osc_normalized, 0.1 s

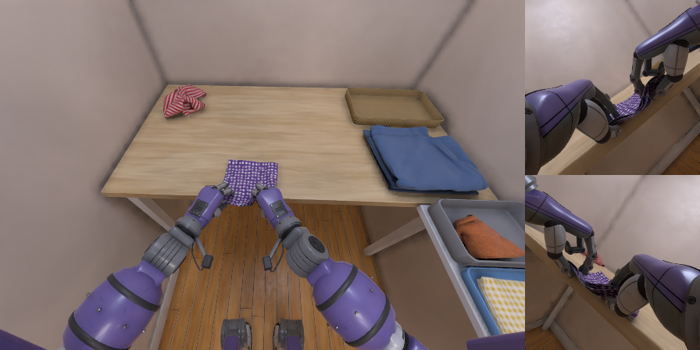R 425 14 814, 58 31 -75, 68 32 66, 1, tips 16 42 121, 23 58 124, 6 58 123, -10 40 63. L 429 107 813, 59 -29 -76, -70 29 -65, 10, tips 16 -35 123, 24 -60 125, 6 -59 125, -10 -40 66. Base. Head 0 54. Camera 154 0 1317, 58 0 -81, 0 -100 0

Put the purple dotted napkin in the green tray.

[0.000, 0.000, 0.000, 0.000, 0.000, 0.000, 1.00, 0.000, 0.000, 0.000, -0.003, -0.006, -0.001, 0.000, -0.009, 0.005, 0.000, 0.000, -0.006, -0.002, 0.003, 0.003, 0.000, 0.000, 0.000, 0.86, -0.007, 0.065, 0.021, 0.008, -0.045, 0.012, 0.000, -0.036, 0.020, 0.000, 0.006, 0.022, 0.000, 0.000, 0.000, 0.000, 0.000]
